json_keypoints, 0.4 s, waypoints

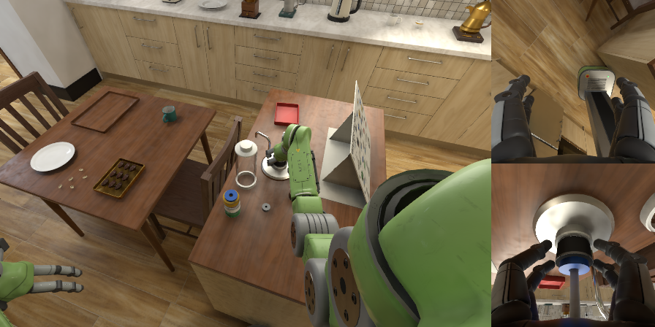R 606 -467 57, 43 -15 -89, 33 94 0, 62, tips 19 -39 147, 18 39 146, -18 40 147, -18 -39 146. L 416 307 201, 0 0 -100, 0 -100 0, 126, tips 18 74 147, 18 -74 147, -18 -74 147, -18 74 147. Base. Head -28 50. Camera 101 -37 799, 57 -30 -77, -47 -88 0
{"right": {"points": [554.9, -448.5, 164.2, 592.8, -505.7, 57.4, 620.0, -427.9, 57.3], "thumb": [18.9, -39.2, 146.7], "index": [18.4, 39.2, 146.2], "middle": [-18.4, 39.6, 146.6], "ring": [-18.4, -38.9, 146.4]}, "left": {"points": [416.1, 306.7, 321.5, 416.0, 233.8, 201.4, 416.1, 379.9, 201.6], "thumb": [18.4, 74.0, 146.6], "index": [18.4, -74.1, 146.5], "middle": [-18.4, -74.1, 146.5], "ring": [-18.4, 74.1, 146.5]}, "base": [0.0, 0.0, 0.000], "head": [-0.489, 0.871]}

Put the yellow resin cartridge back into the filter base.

{"right": {"points": [543.2, -444.7, 189.1, 581.1, -501.8, 82.3, 608.3, -424.1, 82.2], "thumb": [18.9, -39.4, 146.7], "index": [18.4, 38.9, 146.2], "middle": [-18.4, 39.2, 146.6], "ring": [-18.4, -40.0, 146.4]}, "left": {"points": [416.3, 306.7, 321.4, 416.1, 233.7, 201.4, 416.2, 379.8, 201.5]}, "base": [0.1, 0.0, 0.000], "head": [-0.487, 0.871]}
